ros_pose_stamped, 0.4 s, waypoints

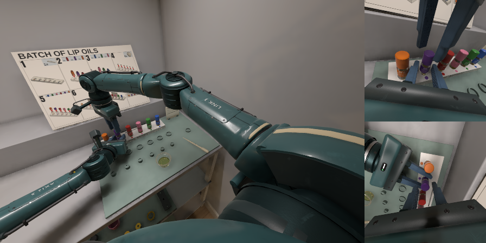R 605 -62 101, 0 0 -100, 94 33 0, 34. L 602 -63 46, 84 -44 -31, -47 -88 0, 32. Base. Head -37 38. Camera 98 -53 455, 63 -48 -61, -61 -79 0
right_pose: {position: {x: 0.6053, y: -0.0623, z: 0.1009}, orientation: {x: -0.577, y: -0.817, z: 0.001, w: 0.000}}
right_gripper: {position: 0.0342}
left_pose: {position: {x: 0.6019, y: -0.0631, z: 0.0459}, orientation: {x: 0.786, y: -0.194, z: 0.570, w: 0.141}}
left_gripper: {position: 0.0320}
base: {forward: 0.0000, left: 0.0000, turn_left: 0.000}
head: {pan: -0.654, tilt: 0.659}

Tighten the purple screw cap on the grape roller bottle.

right_pose: {position: {x: 0.6043, y: -0.0647, z: 0.0857}, orientation: {x: -0.376, y: -0.927, z: 0.001, w: 0.001}}
right_gripper: {position: 0.0132}
left_pose: {position: {x: 0.6019, y: -0.0629, z: 0.0459}, orientation: {x: 0.786, y: -0.194, z: 0.570, w: 0.142}}
left_gripper: {position: 0.0130}
base: {forward: -0.0001, left: -0.0002, turn_left: 0.000}
head: {pan: -0.652, tilt: 0.659}
